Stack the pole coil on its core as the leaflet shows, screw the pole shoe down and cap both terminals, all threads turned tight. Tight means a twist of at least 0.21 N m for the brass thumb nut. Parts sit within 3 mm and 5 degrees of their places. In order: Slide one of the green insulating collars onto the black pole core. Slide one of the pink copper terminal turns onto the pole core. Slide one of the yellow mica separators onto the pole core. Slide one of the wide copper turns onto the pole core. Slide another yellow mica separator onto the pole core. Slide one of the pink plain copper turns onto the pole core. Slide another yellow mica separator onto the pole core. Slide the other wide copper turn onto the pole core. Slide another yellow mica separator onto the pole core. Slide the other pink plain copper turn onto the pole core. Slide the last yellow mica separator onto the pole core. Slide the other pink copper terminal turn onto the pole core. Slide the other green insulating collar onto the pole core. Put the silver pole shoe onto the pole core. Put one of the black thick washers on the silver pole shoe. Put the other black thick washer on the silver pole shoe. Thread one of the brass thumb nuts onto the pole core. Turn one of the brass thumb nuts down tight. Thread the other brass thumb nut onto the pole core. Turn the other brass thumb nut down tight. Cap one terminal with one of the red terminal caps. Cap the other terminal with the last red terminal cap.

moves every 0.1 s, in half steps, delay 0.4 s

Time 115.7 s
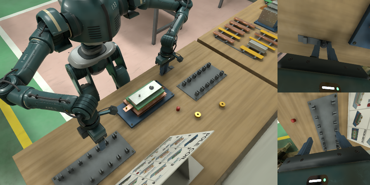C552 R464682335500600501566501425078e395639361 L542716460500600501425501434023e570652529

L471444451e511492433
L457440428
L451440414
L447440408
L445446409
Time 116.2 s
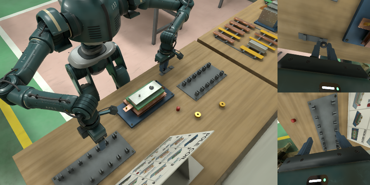C552 R464682335500600501566501425078e395639361 L539706454500600501425501434023e572650522

L443454407
L441466403
L441476400
L438486398e447484397
L441496400e440482405
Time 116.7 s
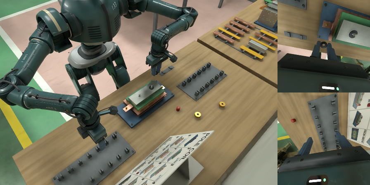C552 R464682335500600501566501425078e395639361 L523690427500600502425501434023e569648489

Re497494500 L451506414
L462514434
L481514464
L496512489
L503510497
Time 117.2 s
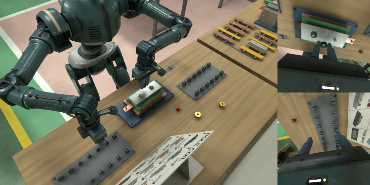C552 R464682335500600501566501425078e395639361 L507688402500600502425501434023e554645462

L503508500
L500504500
hold
hold
hold
